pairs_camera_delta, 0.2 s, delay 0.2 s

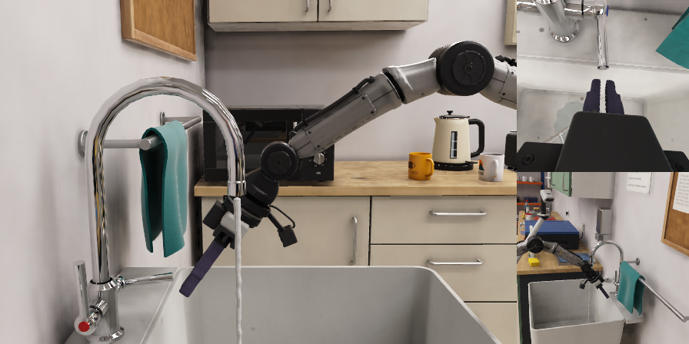R -107 176 777, -58 81 11, 1 -13 99, 7. Camera 656, -1 -99 -17

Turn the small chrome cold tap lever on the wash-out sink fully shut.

position x=-14 y=+13 z=+0 rotation rx=+0.3 ry=-0.6 rz=+0.3 grip=+2
